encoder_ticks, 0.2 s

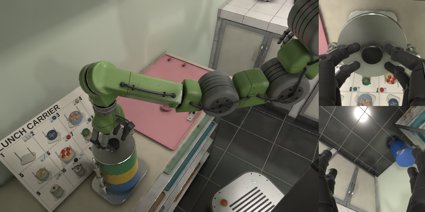R joints 32 -23 74 60 123 144 26, 409 -397 201, 0 0 -100, 42 91 0, 126, tips 18 -74 147, 18 74 147, -18 74 147, -18 -74 147. L joints 63 11 57 42 125 142 -4, 311 645 235, 1 0 -100, -40 91 0, 37, tips 18 26 147, 18 -27 147, -18 -29 147, -18 31 146. Torso joints 844. Base. Camera -148 760 859, 59 -37 -72, -53 -85 0
2407,1783,2890,2733,3449,3688,2349,126,18,-74,147,18,74,147,-18,74,147,-18,-74,147,2765,2173,2697,2529,3471,3661,1999,37,18,26,147,18,-27,147,-18,-29,147,-18,31,146,844,0,0,2048

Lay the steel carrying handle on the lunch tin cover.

2407,1783,2890,2733,3448,3688,2349,126,18,-74,147,18,74,147,-18,74,147,-18,-74,147,2765,2180,2748,2495,3432,3711,1960,36,18,26,147,18,-26,147,-18,-27,146,-18,26,146,844,0,0,2048
